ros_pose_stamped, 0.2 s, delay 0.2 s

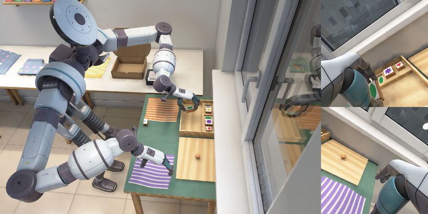R 603 -380 159, 0 0 -100, 100 0 0, 119, tips 21 -13 152, 30 130 154, 6 130 155. L 695 107 112, 25 5 -97, -95 -18 -26, 49, tips 22 -23 153, 30 -92 155, 5 -93 154. Camera 837 -1026 1270, -20 68 -71, 97 23 -5
right_pose: {position: {x: 0.6027, y: -0.3799, z: 0.1591}, orientation: {x: 0.707, y: 0.707, z: 0.000, w: 0.000}}
right_gripper: {position: 0.1190}
right_thumb: {thumb_x: 0.0213, thumb_y: -0.0135, thumb_z: 0.1519}
right_index: {index_x: 0.0300, index_y: 0.1296, index_z: 0.1536}
right_middle: {middle_x: 0.0057, middle_y: 0.1303, middle_z: 0.1545}
left_pose: {position: {x: 0.6952, y: 0.1074, z: 0.1122}, orientation: {x: -0.764, y: 0.631, z: -0.080, w: 0.102}}
left_gripper: {position: 0.0494}
left_thumb: {thumb_x: 0.0217, thumb_y: -0.0226, thumb_z: 0.1534}
left_index: {index_x: 0.0299, index_y: -0.0923, index_z: 0.1547}
left_middle: {middle_x: 0.0053, middle_y: -0.0925, middle_z: 0.1544}

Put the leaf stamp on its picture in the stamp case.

right_pose: {position: {x: 0.6026, y: -0.3801, z: 0.1592}, orientation: {x: 0.707, y: 0.707, z: 0.000, w: 0.000}}
right_index: {index_x: 0.0300, index_y: 0.1295, index_z: 0.1536}
right_middle: {middle_x: 0.0057, middle_y: 0.1302, middle_z: 0.1545}
left_pose: {position: {x: 0.7685, y: 0.1268, z: 0.1008}, orientation: {x: -0.739, y: 0.652, z: -0.111, w: 0.129}}
left_gripper: {position: 0.0344}
left_thumb: {thumb_x: 0.0225, thumb_y: -0.0345, thumb_z: 0.1520}
left_index: {index_x: 0.0298, index_y: -0.0852, index_z: 0.1537}
left_middle: {middle_x: 0.0055, middle_y: -0.0884, middle_z: 0.1535}
